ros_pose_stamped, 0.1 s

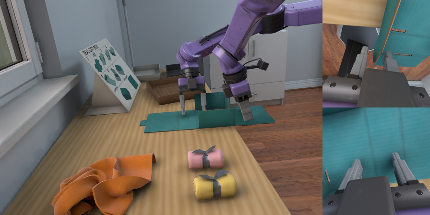R 611 -3 799, -12 36 -93, 95 31 0, 65. L 423 60 825, -22 -17 -96, 31 -95 10, 35. Base. Camera 364 884 1172, 36 -86 -35, -93 -35 -11
right_pose: {position: {x: 0.6114, y: -0.0030, z: 0.7990}, orientation: {x: -0.575, y: -0.795, z: -0.113, w: 0.154}}
right_gripper: {position: 0.0648}
left_pose: {position: {x: 0.4233, y: 0.0602, z: 0.8253}, orientation: {x: 0.979, y: 0.149, z: -0.122, w: 0.070}}
left_gripper: {position: 0.0350}
base: {forward: 0.0000, left: 0.0000, turn_left: 0.000}

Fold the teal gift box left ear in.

right_pose: {position: {x: 0.6109, y: -0.0024, z: 0.7931}, orientation: {x: -0.576, y: -0.795, z: -0.112, w: 0.155}}
right_gripper: {position: 0.0650}
left_pose: {position: {x: 0.4232, y: 0.0604, z: 0.8250}, orientation: {x: 0.974, y: 0.148, z: -0.156, w: 0.077}}
